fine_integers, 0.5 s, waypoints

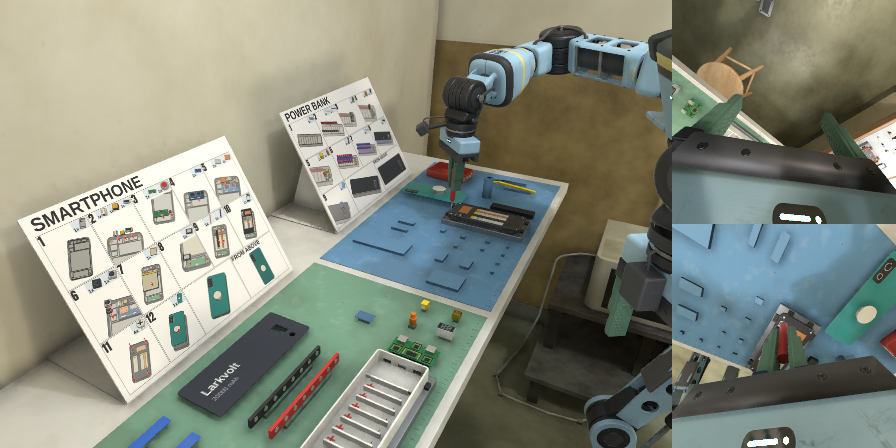R 459 -321 923, 0 0 -100, 39 -92 0, 11. L 290 389 1041, 0 0 -100, -25 97 0, 110. Base. Camera 530 855 1418, 16 -87 -46, -98 -17 0
45929,-32082,92270,-30788,-6203,-24,1138,28979,38937,104080,4031,-31125,-27,11000,0,0,0

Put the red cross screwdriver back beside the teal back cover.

45933,-32115,92270,-24190,-20039,-15,380,28998,38919,104084,4033,-31124,-27,11000,-3,-9,0
